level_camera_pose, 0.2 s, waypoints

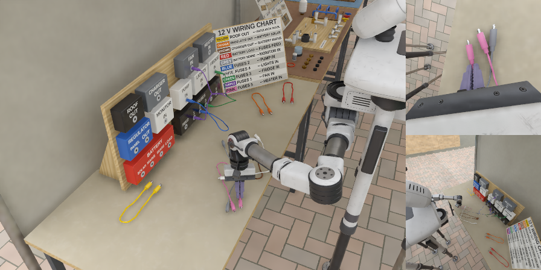R 93 1036 966, 1 97 -26, -100 0 -4, 3. Base. Camera 1051, -3 61 79, 100 4 0
R523759492501597474400500496003 B500500500

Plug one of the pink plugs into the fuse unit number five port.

R523759492501597474400500496000
